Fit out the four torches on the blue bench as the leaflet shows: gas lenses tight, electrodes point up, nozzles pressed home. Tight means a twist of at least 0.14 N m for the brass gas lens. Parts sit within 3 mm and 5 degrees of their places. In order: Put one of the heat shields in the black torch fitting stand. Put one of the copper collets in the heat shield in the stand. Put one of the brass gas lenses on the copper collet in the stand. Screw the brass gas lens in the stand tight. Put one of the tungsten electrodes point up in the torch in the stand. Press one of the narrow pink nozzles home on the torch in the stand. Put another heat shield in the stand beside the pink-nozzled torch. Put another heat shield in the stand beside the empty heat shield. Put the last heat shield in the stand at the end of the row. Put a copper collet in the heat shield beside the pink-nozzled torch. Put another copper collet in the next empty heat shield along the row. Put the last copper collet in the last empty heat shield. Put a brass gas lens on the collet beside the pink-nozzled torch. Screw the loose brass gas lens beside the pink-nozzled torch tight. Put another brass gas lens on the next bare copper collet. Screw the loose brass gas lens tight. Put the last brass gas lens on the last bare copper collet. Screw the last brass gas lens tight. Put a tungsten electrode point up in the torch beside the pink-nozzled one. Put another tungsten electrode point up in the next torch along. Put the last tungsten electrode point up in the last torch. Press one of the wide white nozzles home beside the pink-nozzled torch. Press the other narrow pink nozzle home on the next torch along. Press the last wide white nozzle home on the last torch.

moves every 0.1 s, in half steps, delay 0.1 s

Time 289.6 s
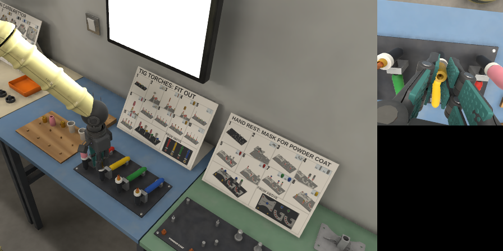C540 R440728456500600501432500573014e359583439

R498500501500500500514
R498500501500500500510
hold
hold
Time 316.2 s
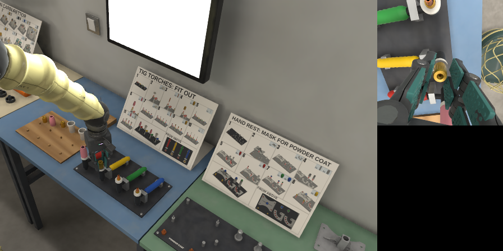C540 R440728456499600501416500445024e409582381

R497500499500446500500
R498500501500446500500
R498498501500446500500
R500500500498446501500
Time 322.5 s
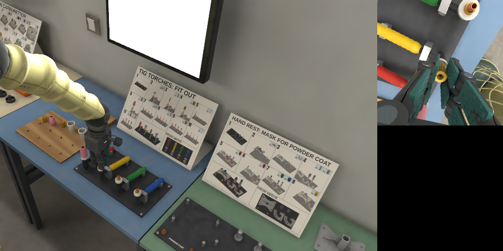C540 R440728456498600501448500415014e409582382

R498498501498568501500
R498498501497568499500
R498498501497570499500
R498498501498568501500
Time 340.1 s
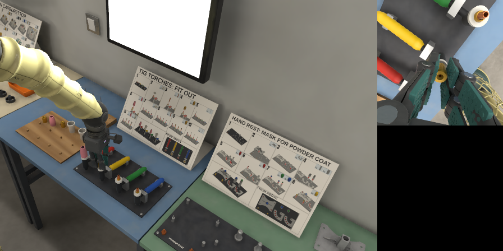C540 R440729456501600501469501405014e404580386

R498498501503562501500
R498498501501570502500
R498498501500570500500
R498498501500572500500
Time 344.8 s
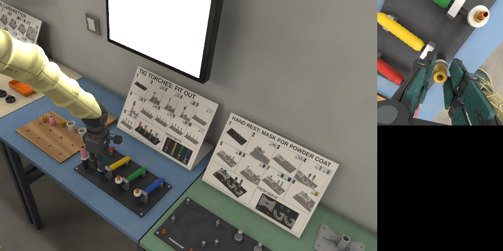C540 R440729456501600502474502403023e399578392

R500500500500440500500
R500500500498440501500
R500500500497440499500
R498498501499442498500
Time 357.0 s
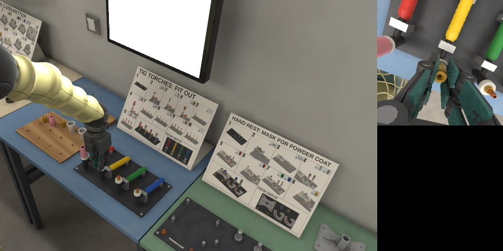C540 R440729456500600502589501454014e415585375

hold
hold
R500500500
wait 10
R500500500500514500500
R500500500500540500500
R498500501500558500500
R498498501500564500500
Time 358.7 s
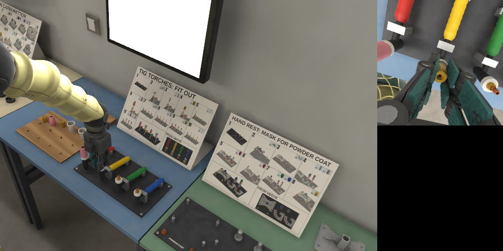C540 R440729456501600502582501442014e412583378

R500500500500492500500
hold
R500500500
hold
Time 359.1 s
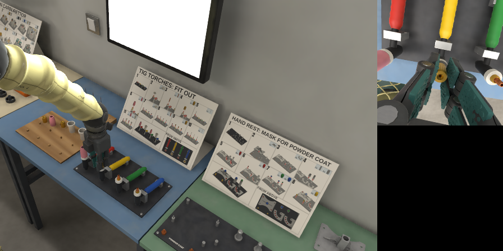C540 R440729456501600502576501435014e409582381

hold
R500500500500500500515
R500500500500500500509
hold
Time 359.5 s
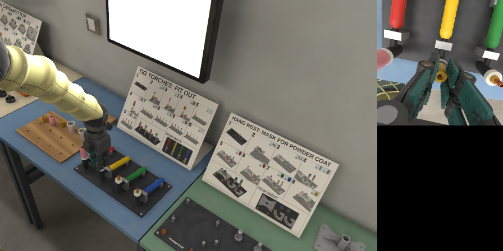C540 R440729456501600502576501435016e410582381

hold
hold
hold
hold
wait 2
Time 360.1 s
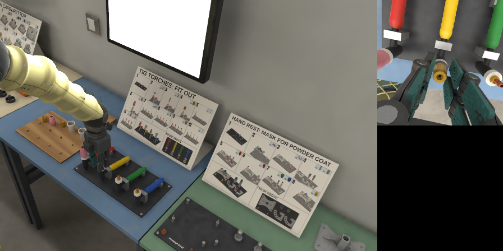C540 R440729456501600502576501435023e410582380

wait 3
R498498501500498500500
hold
R500500500500498500500
hold
hold
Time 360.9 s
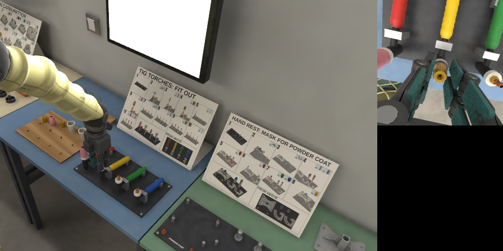C540 R440729456500600502577501436023e410582380

hold
hold
hold
R498500501
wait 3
R500498500500500500477
hold
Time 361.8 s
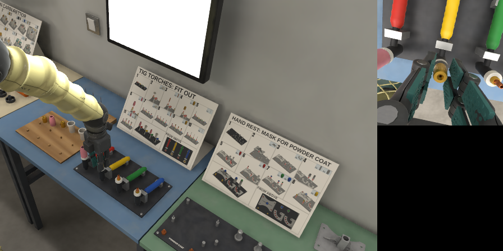C540 R440729456500600502577501436023e410582380

hold
hold
hold
hold
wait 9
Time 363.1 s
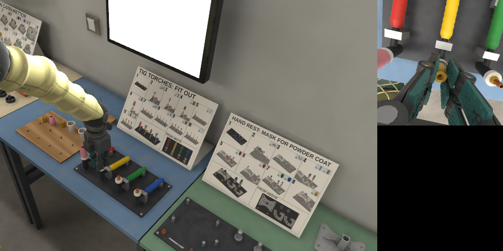C540 R440729456500600502577501436014e410582380

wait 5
R498500501500504500500
R498500501500512500500
R498500501500520500500
R498500501500494500500
R500500500500486500500
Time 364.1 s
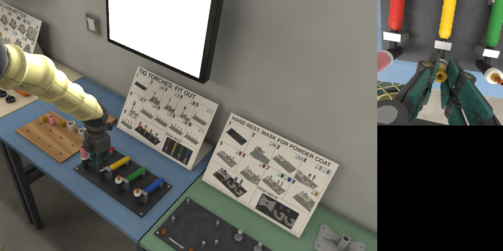C540 R440729456501600502572501431014e408581382

hold
hold
hold
R498500501500498500514
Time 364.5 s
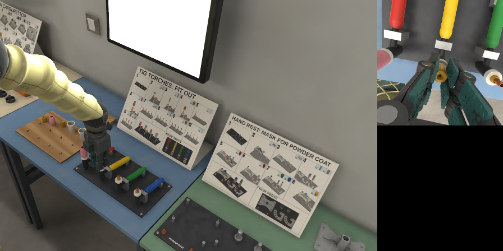C540 R440729456501600502576500435014e409582381

R498500501500498500509
hold
hold
R500498500
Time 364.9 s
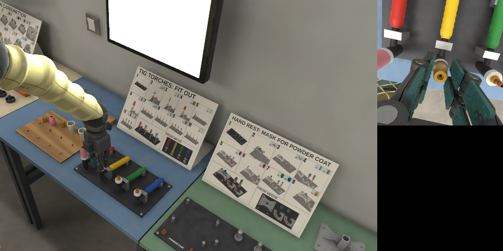C540 R440729456501600502576500436023e409582381

hold
hold
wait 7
R500488500
R500472500
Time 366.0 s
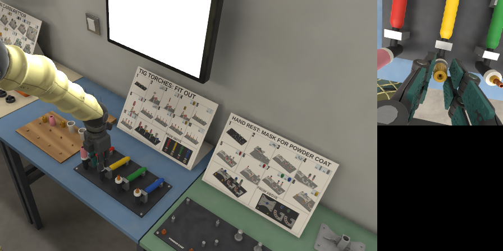C540 R440729456501600502577501436023e409582381

R498456501
R495446504
R488440518e479488474
R475444535
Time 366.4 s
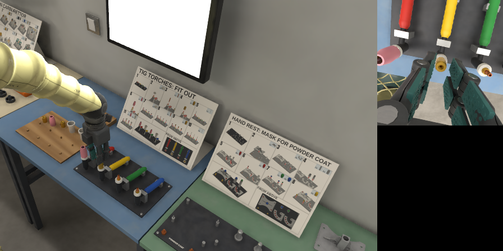C540 R440718457501600502577501436023e406579375

R463464553500498500500
R453490567500496500504
R448502576498492501500
R450502575501490502500e498504556
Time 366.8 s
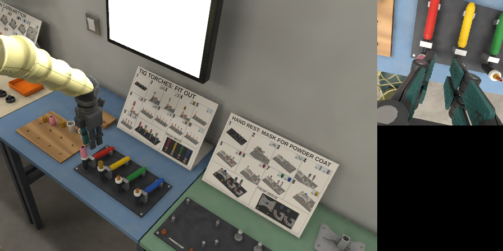C540 R431712469501600501578500438027e401577380

R447500574501488502500
R447498574501488502500
R446502577500490500500e493508559
R444508573500490500500
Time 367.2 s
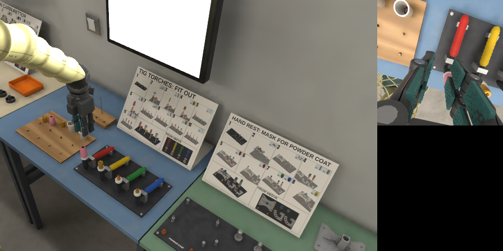C540 R420712486500600501583500444027e398578393

R445512568503488501500
R444516567503488501500
R442518567501488502500
R442518567500488500500
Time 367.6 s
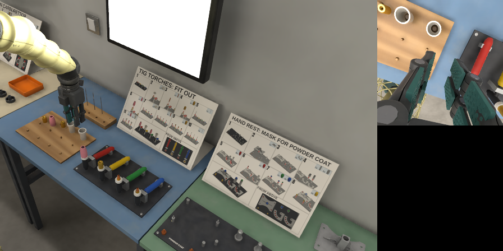C540 R407715501500600501588500452027e396580407

R445518568500488500500
R444516567501490502500
R444514567503490501500e490520557
R447516568502490499500
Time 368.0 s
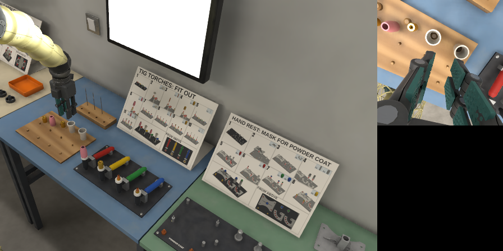C540 R395719516500600500591500459027e391583422

R447520563500492500500
R451526557501494502500
R466538541
R483548522
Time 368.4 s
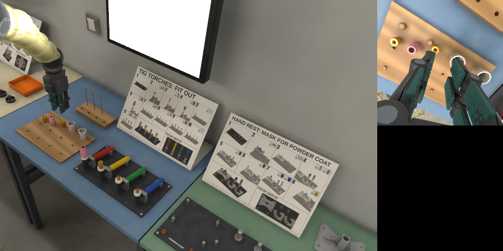C540 R384724530500600500593500465027e387588436

R494550507
R499542503
R500532500
R500522500
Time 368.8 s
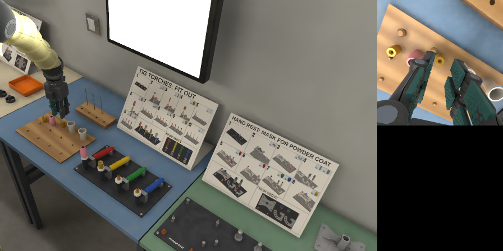C540 R382734531500600500593500464027e386593443

R500512500
hold
hold
hold
hold
